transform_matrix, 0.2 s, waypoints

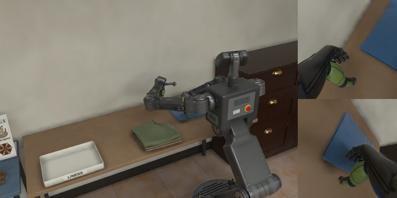R 421 79 54, -14 -24 -96, 97 -21 -9, 60, tips 15 10 124, 21 85 125, 4 85 126, -13 85 122, -27 87 109. L 592 212 154, 4 8 -100, -90 43 0, 60, tips 15 -9 125, 21 -84 125, 4 -84 126, -12 -84 121, -28 -87 109. Base. Camera -1195 1070 1166, 82 -34 -45, -42 -91 -6
right matrix: 0.185 0.973 -0.136 0.421 0.948 -0.213 -0.238 0.079 -0.261 -0.085 -0.962 0.054; gripper: 0.060; thumb: 0.015 0.010 0.124; index: 0.021 0.085 0.125; middle: 0.004 0.085 0.126; ring: -0.013 0.085 0.122; little: -0.027 0.087 0.109
left matrix: -0.428 -0.903 0.037 0.592 -0.899 0.429 0.082 0.212 -0.090 0.001 -0.996 0.154; gripper: 0.060; thumb: 0.015 -0.009 0.125; index: 0.021 -0.084 0.125; middle: 0.004 -0.084 0.126; ring: -0.012 -0.084 0.121; little: -0.028 -0.087 0.109
base: 0.000 0.000 0.000

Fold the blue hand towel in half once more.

right matrix: 0.183 0.973 -0.138 0.418 0.949 -0.212 -0.235 0.083 -0.258 -0.088 -0.962 0.031; index: 0.021 0.085 0.126
left matrix: -0.443 -0.895 0.044 0.588 -0.891 0.445 0.091 0.214 -0.101 0.001 -0.995 0.154; thumb: 0.015 -0.009 0.124; index: 0.021 -0.084 0.126; middle: 0.004 -0.085 0.126; ring: -0.013 -0.085 0.121
